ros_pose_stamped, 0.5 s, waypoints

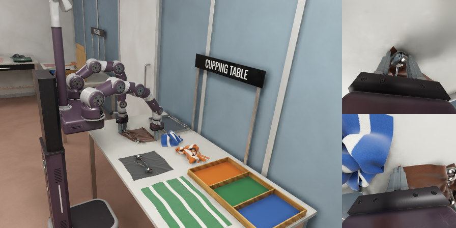R 554 -61 18, 0 0 -100, -100 1 0, 2. L 382 173 16, 0 0 -100, 87 50 0, 43. Base. Camera -324 -1560 885, 52 78 -36, 84 -53 6
right_pose: {position: {x: 0.5536, y: -0.0609, z: 0.0176}, orientation: {x: -0.705, y: 0.709, z: 0.000, w: 0.000}}
right_gripper: {position: 0.0017}
left_pose: {position: {x: 0.3819, y: 0.1729, z: 0.0160}, orientation: {x: 0.501, y: 0.866, z: 0.000, w: 0.000}}
left_gripper: {position: 0.0431}
base: {forward: 0.0000, left: 0.0000, turn_left: 0.000}

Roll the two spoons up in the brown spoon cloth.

right_pose: {position: {x: 0.5537, y: -0.0604, z: 0.0174}, orientation: {x: -0.705, y: 0.710, z: -0.005, w: 0.004}}
right_gripper: {position: 0.0000}
left_pose: {position: {x: 0.3706, y: 0.1925, z: 0.0209}, orientation: {x: 0.501, y: 0.866, z: 0.001, w: -0.001}}
left_gripper: {position: 0.0372}
base: {forward: -0.0003, left: 0.0000, turn_left: 0.000}
